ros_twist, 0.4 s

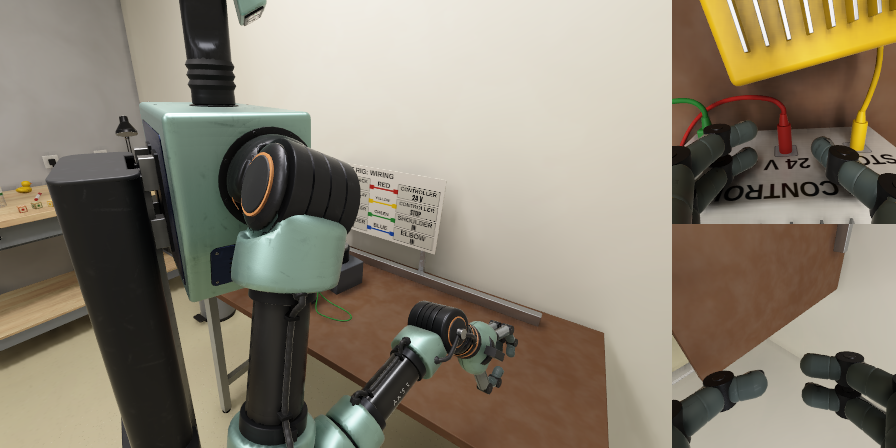R 472 -307 237, 78 -14 -61, 62 26 74, 22, tips 0 -20 130, 12 19 131, -12 20 131. L 364 671 85, 4 4 -100, -4 100 4, 40, tips 0 30 145, 12 -28 146, -12 -28 146. Base. Camera -76 -526 717, 51 77 -38, 84 -55 2

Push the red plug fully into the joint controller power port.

right_twist: {linear: {x: -0.001, y: 0.000, z: 0.000}, angular: {x: 0.00, y: 0.00, z: 0.00}}
right_gripper: {position: 0.022}
right_thumb: {thumb_x: 0.000, thumb_y: 0.000, thumb_z: 0.000}
right_index: {index_x: 0.000, index_y: 0.000, index_z: 0.000}
right_middle: {middle_x: 0.000, middle_y: 0.000, middle_z: 0.000}
left_twist: {linear: {x: 0.037, y: -0.076, z: 0.125}, angular: {x: 0.65, y: 0.09, z: -1.00}}
left_gripper: {position: 0.041}
left_thumb: {thumb_x: 0.000, thumb_y: 0.000, thumb_z: 0.000}
left_index: {index_x: 0.000, index_y: 0.000, index_z: 0.000}
left_middle: {middle_x: 0.000, middle_y: 0.000, middle_z: 0.000}
cmd_vel: {linear: {x: 0.000, y: 0.000}, angular: {z: 0.000}}
